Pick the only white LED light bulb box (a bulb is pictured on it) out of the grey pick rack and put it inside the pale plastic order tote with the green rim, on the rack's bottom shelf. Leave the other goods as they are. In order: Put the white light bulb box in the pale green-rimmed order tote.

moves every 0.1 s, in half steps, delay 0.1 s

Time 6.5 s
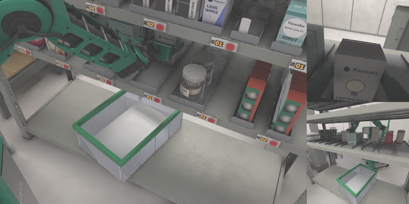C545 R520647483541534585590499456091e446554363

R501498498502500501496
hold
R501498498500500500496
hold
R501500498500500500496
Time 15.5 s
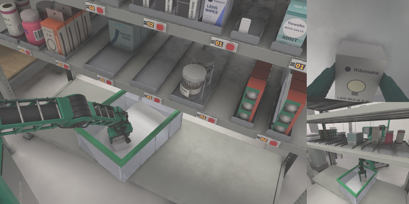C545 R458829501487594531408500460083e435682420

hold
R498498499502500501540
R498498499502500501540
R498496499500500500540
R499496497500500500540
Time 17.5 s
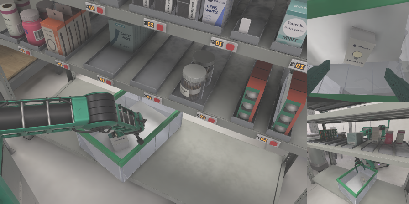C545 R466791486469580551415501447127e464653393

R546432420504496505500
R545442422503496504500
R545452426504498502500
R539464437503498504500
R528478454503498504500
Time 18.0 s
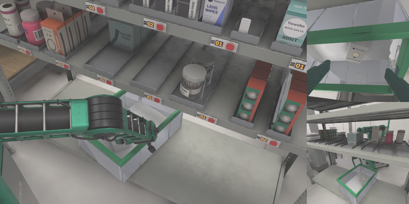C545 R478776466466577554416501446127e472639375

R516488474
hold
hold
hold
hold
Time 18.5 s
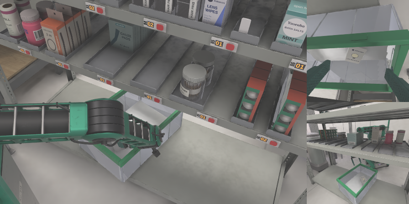C545 R480774462465577554416500445127e473638370

hold
hold
hold
hold
hold
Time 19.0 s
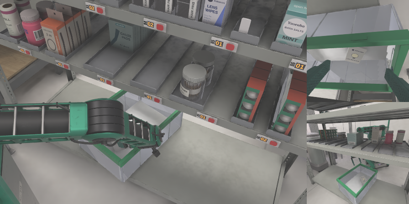C545 R480774462465577554416500445127e473638370

done
